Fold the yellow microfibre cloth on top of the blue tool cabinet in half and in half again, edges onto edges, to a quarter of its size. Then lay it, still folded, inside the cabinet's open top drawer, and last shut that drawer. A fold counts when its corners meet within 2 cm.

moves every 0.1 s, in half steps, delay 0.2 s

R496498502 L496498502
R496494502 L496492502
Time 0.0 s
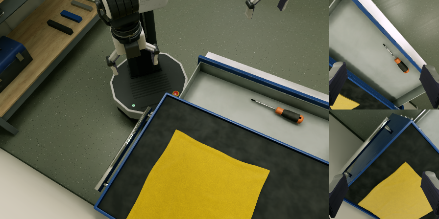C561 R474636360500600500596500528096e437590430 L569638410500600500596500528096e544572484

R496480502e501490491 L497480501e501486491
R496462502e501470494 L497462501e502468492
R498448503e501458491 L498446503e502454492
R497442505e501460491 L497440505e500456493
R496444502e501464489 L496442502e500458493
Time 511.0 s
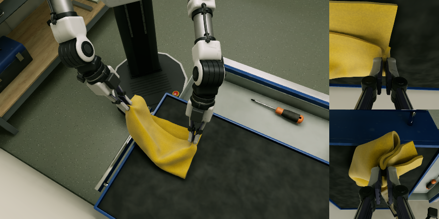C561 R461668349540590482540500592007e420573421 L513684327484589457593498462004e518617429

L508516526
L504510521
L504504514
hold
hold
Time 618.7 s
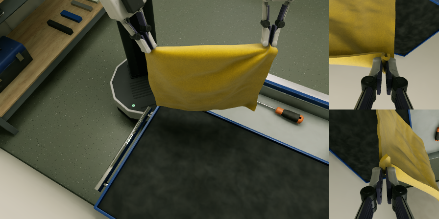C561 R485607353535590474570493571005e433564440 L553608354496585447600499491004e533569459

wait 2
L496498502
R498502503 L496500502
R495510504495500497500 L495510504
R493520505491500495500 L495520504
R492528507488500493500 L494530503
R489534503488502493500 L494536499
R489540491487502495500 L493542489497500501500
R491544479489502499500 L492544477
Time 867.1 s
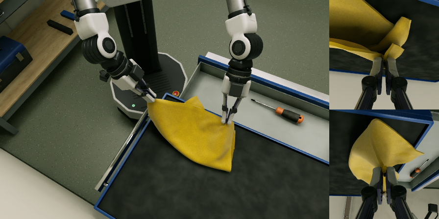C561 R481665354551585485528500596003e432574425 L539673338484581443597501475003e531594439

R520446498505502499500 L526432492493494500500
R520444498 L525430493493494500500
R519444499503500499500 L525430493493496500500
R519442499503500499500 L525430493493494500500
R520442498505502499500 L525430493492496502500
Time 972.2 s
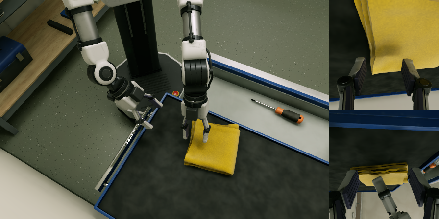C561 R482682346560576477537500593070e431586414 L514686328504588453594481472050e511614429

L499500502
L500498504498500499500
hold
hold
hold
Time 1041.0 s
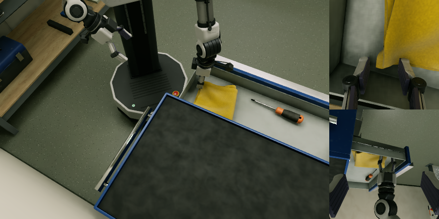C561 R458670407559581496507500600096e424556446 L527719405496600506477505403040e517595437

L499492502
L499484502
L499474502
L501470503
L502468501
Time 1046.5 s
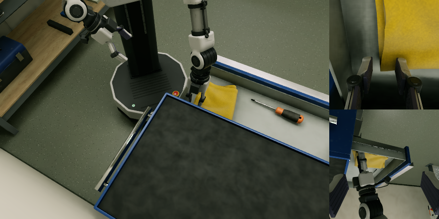C561 R458670407559581496507500600096e424556446 L518716377490597478590500457032e513600434

L501512503
hold
hold
hold
hold
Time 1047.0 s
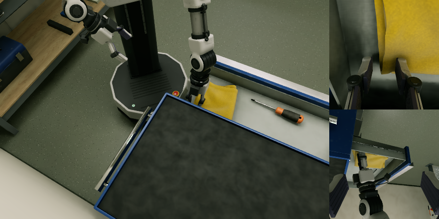C561 R458670407559581496507500600096e424556446 L518719377490597478590500457032e513602433

L503500502500500500492
L507498500500500500483
L510498499
L508496498500500500492
L507496500500500500492
L504494500500500500495
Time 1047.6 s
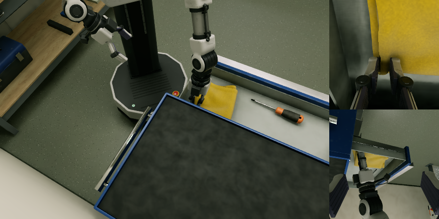C561 R458670407559581496507500600096e424556446 L519719376490597478590500457015e515602433

L502496501498500499495
L501498503498500499495
hold
L499498502
hold
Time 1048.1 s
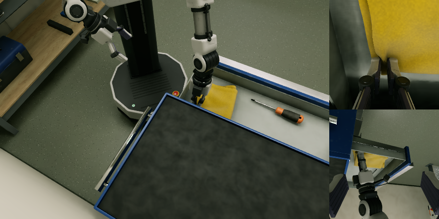C561 R458670407559581496507500600096e424556446 L520719376490597478590499457009e515602433

hold
hold
L503488502499500502500
L505476503
L508470502501500503500
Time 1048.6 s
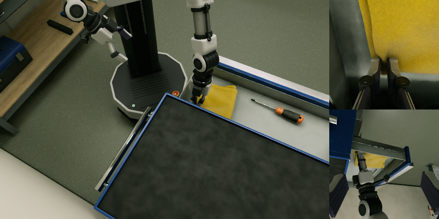C561 R458670407559581496507500600096e424556446 L520719376490597478590499457009e515602433

L508472502
L506482501
hold
hold
hold
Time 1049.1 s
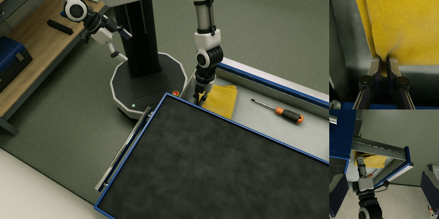C561 R458670407559581496507500600096e424556446 L522713376489597478590501457009e517598435

L503498502
L507498500
L510502499
L510506499
L505510499498500499500
L501514498
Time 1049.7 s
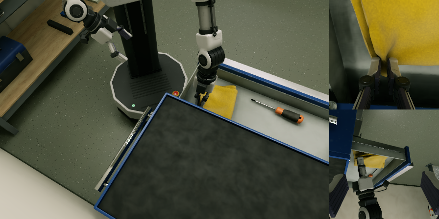C561 R458670407559581496507500600096e424556446 L523714375489597479590501457009e518598435

L497516501
L496516502
L495512504
L496506502
L498502503
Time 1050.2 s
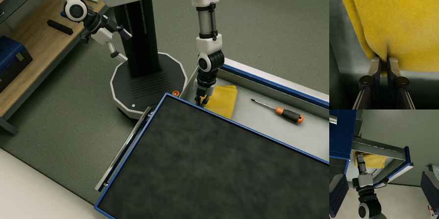C561 R458670407559581496507500600096e424556447 L524717375489597478590500457009e519601434

hold
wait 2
L495500504500500500511
L490500506500500500523
L486500508
L486500508500500500519
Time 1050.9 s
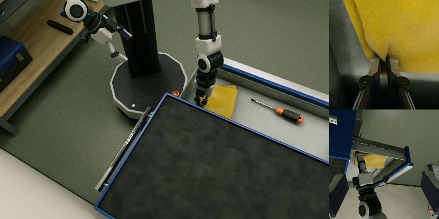C561 R458670407559581496507500600096e424556446 L523718375489597478590500457009e518602433

L488500509
L491498508
L494498506
hold
hold
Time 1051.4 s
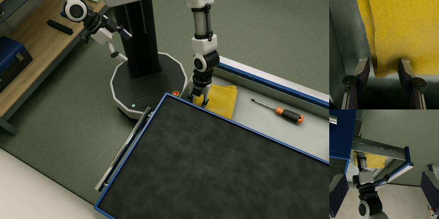C561 R458670407559581496506500600096e424556446 L520719376490597478590500457041e516602433

L500492504
L501482505
L501474505
L502470508
L503468511
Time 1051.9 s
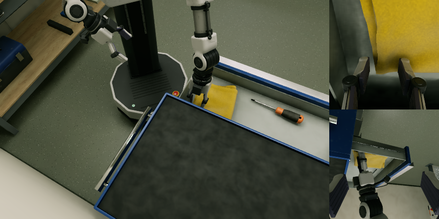C561 R458670407559581496506500600096e424556446 L520717376490597478590500457041e515600434

L506468513500500500507
L510470522504500500500
L515470530507500500512
L520472537510500499500
L523472541510500499510
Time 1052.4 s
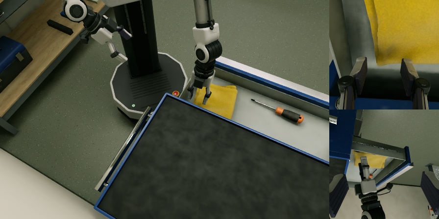C561 R458670407559581496506500600096e424556446 L522709380490597480590501457051e515594437

L523472545510500499500
L522474542510500499505
L519480536
L513486526507500500500
hold
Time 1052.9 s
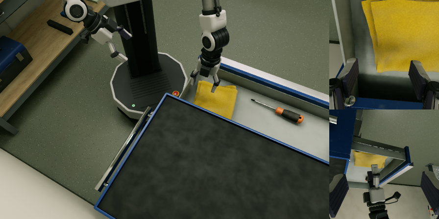C561 R458670407559581496506500600096e424556446 L527703389490599487590503457070e518586442

hold
hold
hold
hold
L501498514501500498500
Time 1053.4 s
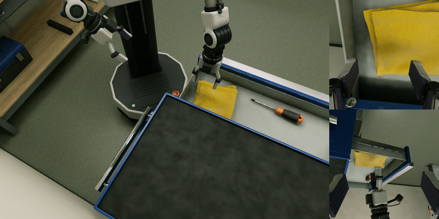C561 R458670407559581496507500600096e424556446 L528702391490599489590504457070e520585443

L506496526503500499504
L509494537505500499500
L510494543505498499505
L510494547506498497500
L509496549506498497503
L508494546508498498500
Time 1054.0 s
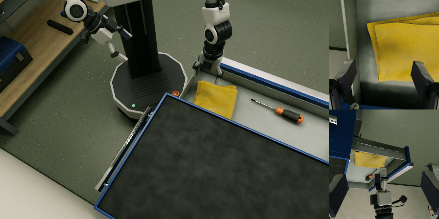C561 R458670407559581496506500600096e424556446 L530701397491599492591504458076e520582445

L509496544508498498500
L507496536
L506498526505500499500
L501496514
hold
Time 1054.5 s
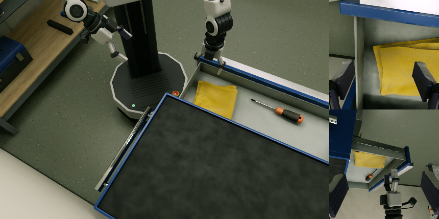C561 R458670407559581496506500600096e424556446 L532700408493600497591505460079e522578448

hold
hold
L517488503497500501493
L536474502495502501479
L555460501491502504500
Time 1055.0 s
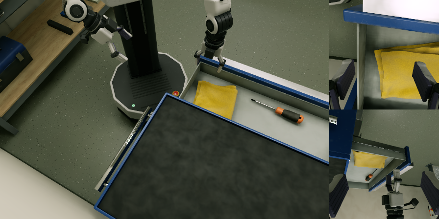C561 R458670407559581496507500600096e424556446 L533700409494600499591505460079e522578448

L566456501488502505486
L577460503485502505500
L584472507486502504485
L594484510484504504500
L601494512481504505486
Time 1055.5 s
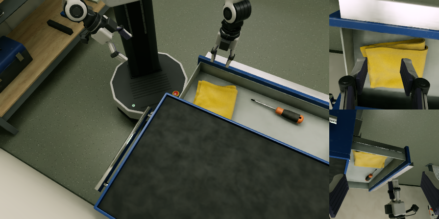C561 R459670407559581496506500600096e424556446 L546692409490599491590505458046e540572457

L607502515479502504500
L606506517480500502486
L604506516480502502500
L602508515482502503488
L600516511482502503500
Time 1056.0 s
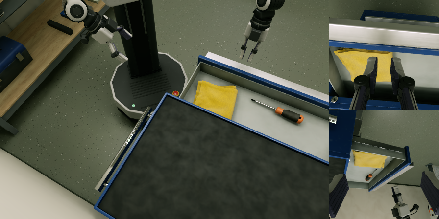C561 R459670407559581496506500600096e423556446 L571691412484596476589504455012e573578476

L594528510485502503500
L572548502491500499500
L551564495
L535574488
L523572483
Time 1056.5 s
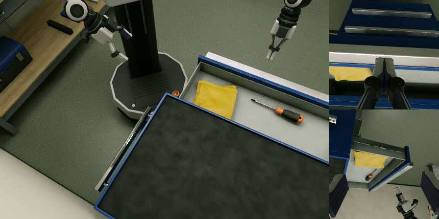C561 R459670407559581496506500600096e423556446 L594697415479590463588501453000e593592490

L507552476
L493528468
L483508465
L479500467
L483496474498500499500
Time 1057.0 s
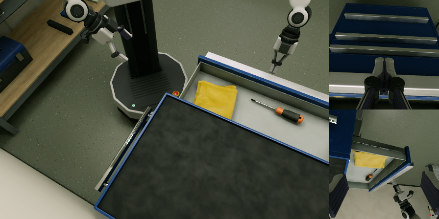C561 R459670407558581496507500600096e424556446 L599712409480591463588501453000e591601477

L486496480
L488496481
L488496484
L488496484
L488496481
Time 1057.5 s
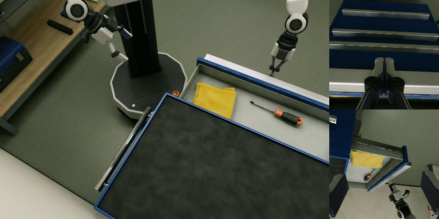C561 R459670407558581496507500600096e423556446 L596712403480591463588500453000e587602470

L483496474
L478496466
L474496460
L474496457
L474496457
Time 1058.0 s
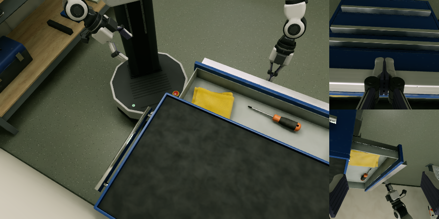C561 R459670407558581496507501600096e423556446 L593712397480591463588500453000e582602464

L476496461
L481498468
L487498479
L492498491
hold
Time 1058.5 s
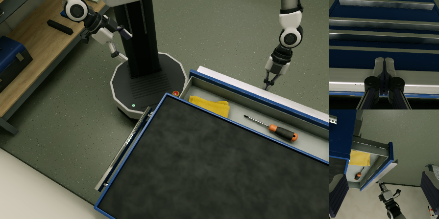C561 R459670407558581496507500600096e424556446 L587712387480591463588500453000e575604456

hold
L492496493
L487496483
L480496470
L476496461
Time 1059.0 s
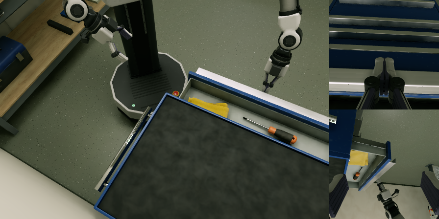C561 R459670407558581496506500600096e424556446 L586712385480591463588500453000e574604454

L474496457
L474496457
L474496460
L474496460
L474496460
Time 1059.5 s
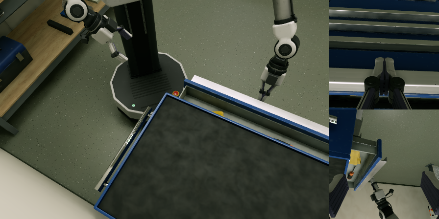C561 R459670407558581496507500600096e424556446 L581712375480591463588500453000e568607448

L474496457
L474496457
L474496457
L474496460
L474496460
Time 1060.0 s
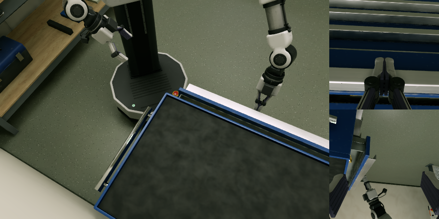C561 R459670407558581496507500600096e424556447 L575712365480591463588500453000e561612442

L479496467
L485496478
L492498491
hold
hold
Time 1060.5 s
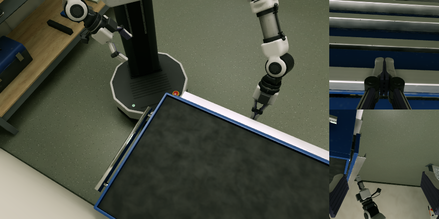C561 R459670407559581496507500600096e424556447 L571711357480591463588500453000e556617438

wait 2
L495498497
L492498493
L492498491
L492498491
L490498490
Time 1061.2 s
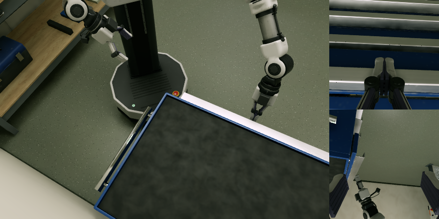C561 R459670407559581496507500600096e424556447 L570711356480591463588500453000e555618437

L490498490
L492498491
L493498492
L492498493
L492498493
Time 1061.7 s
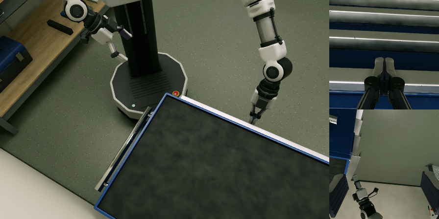C561 R459670407559581496507500600096e424556447 L568711352480591463588500453000e554620436

L491498492
L492498491
L491498488
L490498485
R497500498 L497498501
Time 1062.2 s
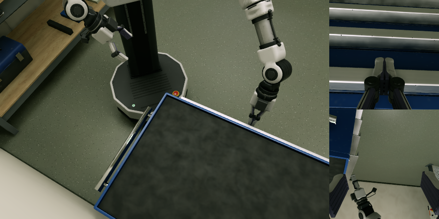C561 R459670408558581496506501600096e424556447 L568711351480591463588500453000e553623435

R495502497 L497498501
L496498500
L496498500
hold
hold
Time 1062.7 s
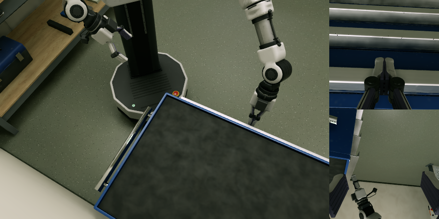C561 R459670407559581496507500600096e423556446 L568711351480591463588500453000e553622435

R497498501 L509494521
L521486544497500501509
L535470571
L539452580499500502540
L534428573502502501539
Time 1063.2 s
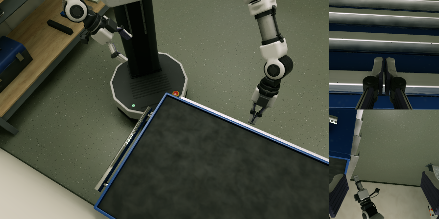C561 R459670407559581496507500600096e424556447 L570710356480590462588500453007e555618437

L529410558502502501540
R496500500 L523398545503500499539
R496500500 L518402540503500499538
L513418533
L509444524
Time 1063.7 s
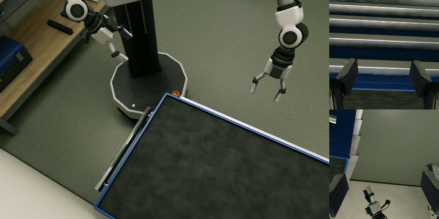C561 R459670407559581496506500600096e424556447 L578691371480590462588500453083e563597450

L506470513
hold
hold
hold
hold
